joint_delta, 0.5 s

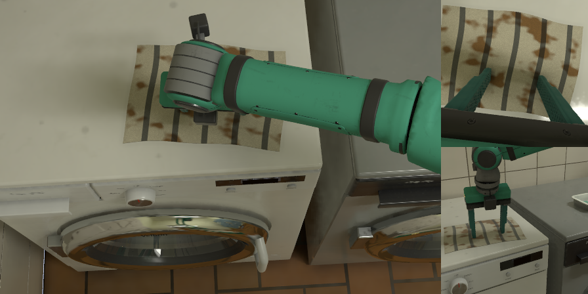R joints 5 90 -106 72 78 -71 79, 758 319 16, 28 -3 -96, -13 -99 0, 85. Camera 325 294 991, 35 2 -94, -5 -100 -4

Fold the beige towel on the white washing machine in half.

R594501498611475515463501
